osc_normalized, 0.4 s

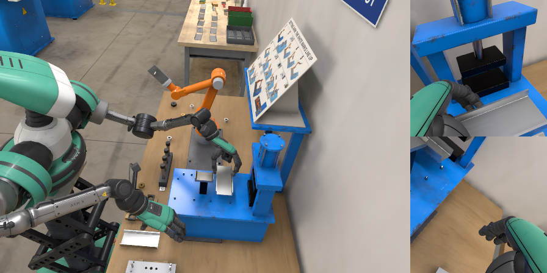R 467 -224 249, 0 0 -100, 100 0 0, 96, tips 15 -12 123, 21 106 124, 4 106 125, -13 107 122, -28 104 102. L 654 36 246, 0 -44 -90, -100 0 0, 54, tips 15 -13 124, 23 -82 126, 6 -82 125, -10 -43 55, -22 -42 51. Base. Camera 577 -673 1005, -1 77 -64, 100 6 6

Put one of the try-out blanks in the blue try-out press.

[0.000, 0.000, 0.000, 0.000, 0.000, 0.000, -1.00, 0.000, 0.000, 0.000, 0.000, 0.000, 0.000, 0.000, 0.000, 0.000, 0.000, 0.000, 0.000, 0.000, 0.000, 0.000, -0.048, -0.100, -0.273, 0.013, -0.002, 0.000, 0.19, 0.000, 0.000, 0.000, 0.000, 0.000, 0.000, 0.000, 0.000, 0.000, 0.000, 0.000, 0.000, 0.000, 0.000, 0.000, 0.000, 0.000, 0.000]
